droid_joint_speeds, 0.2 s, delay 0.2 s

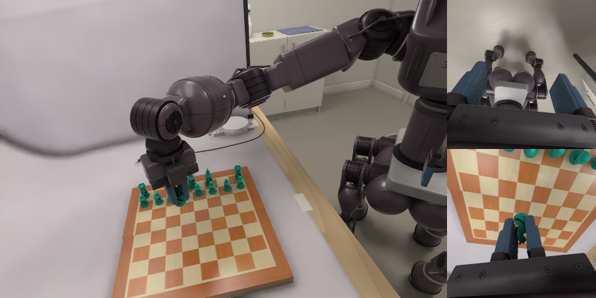R joints 85 63 -23 61 63 -103 122, 836 -469 123, 1 0 -100, -91 42 0, 15. L joints 99 42 -63 126 -103 101 -77, 525 4 100, 0 0 -100, 0 -100 0, 94. Torso joints 89. Camera 1070 -142 476, -65 -52 -55, -57 81 -10

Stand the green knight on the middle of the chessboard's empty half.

[0.28, -0.26, -0.14, -0.21, -0.12, -0.02, 0.10, 0.89, 0.00, -0.01, -0.01, 0.00, 0.00, 0.01, 0.01, 0.00, 0.001]
